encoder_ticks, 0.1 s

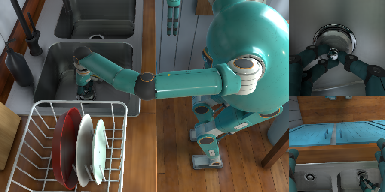R joints 146 59 -66 120 129 -98 8, 320 -62 1056, 0 0 -100, 0 100 0, 126, tips 0 -75 146, 12 74 147, -12 74 147. L joints 115 39 -81 54 -89 77 111, 693 108 795, 14 -3 -99, 34 94 2, 3, tips 0 9 144, 12 -19 147, -12 -3 144. Torso joints 354. Camera 411 857 1775, 1 -60 -80, -100 -2 0
3705,2723,1292,3408,3520,936,2144,126,0,-75,146,12,74,147,-12,74,147,3354,2488,1122,2659,1031,2928,3306,3,0,9,144,12,-19,147,-12,-3,144,354

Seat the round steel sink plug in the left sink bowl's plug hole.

3705,2723,1292,3408,3520,936,2144,126,0,-75,146,12,74,147,-12,74,147,3352,2482,1122,2647,1031,2926,3300,0,0,-8,135,12,7,135,-12,-4,144,354
